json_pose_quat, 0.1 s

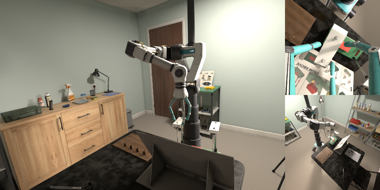R 394 98 945, -1 0 -100, -12 99 0, 74, tips 0 -44 199, 38 22 200, -38 22 199. Camera 1170 476 1307, -74 -64 -22, -64 76 -8
{"arm": {"position": [0.394, 0.098, 0.945], "rotation": [0.006, 0.061, -0.998, 0.000], "gripper": 0.074, "thumb": [0.000, -0.044, 0.199], "index": [0.038, 0.022, 0.200], "middle": [-0.038, 0.022, 0.199]}}

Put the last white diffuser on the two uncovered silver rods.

{"arm": {"position": [0.393, 0.097, 0.963], "gripper": 0.076, "thumb": [0.000, -0.044, 0.200], "index": [0.039, 0.023, 0.200]}}
